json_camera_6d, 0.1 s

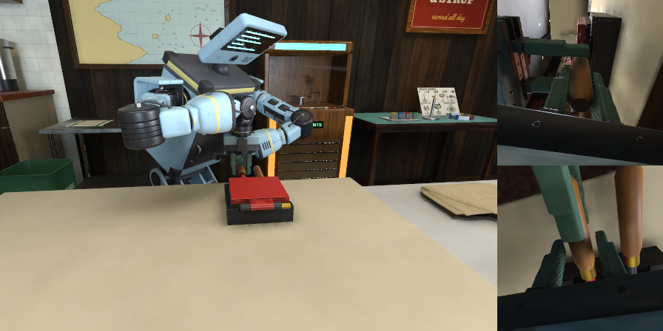R -25 17 920, -1 95 31, 99 -2 10, 38. L -26 9 950, 11 32 -94, 17 93 33, 24. Base. Camera 373, 0 -95 -32
{"right": {"position": [-0.025, 0.017, 0.920], "rotation": [-0.103, -0.314, 0.944, 0.995, -0.021, 0.102], "gripper": 0.038}, "left": {"position": [-0.026, 0.009, 0.950], "rotation": [-0.980, 0.194, -0.048, 0.167, 0.929, 0.331], "gripper": 0.024}, "base": [0.000, 0.000, 0.000]}

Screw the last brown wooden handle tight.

{"right": {"position": [-0.025, 0.017, 0.920], "rotation": [-0.103, -0.314, 0.944, 0.995, -0.022, 0.102], "gripper": 0.038}, "left": {"position": [-0.026, 0.010, 0.950], "rotation": [-0.979, 0.196, -0.046, 0.171, 0.928, 0.331], "gripper": 0.022}, "base": [0.000, 0.000, 0.000]}
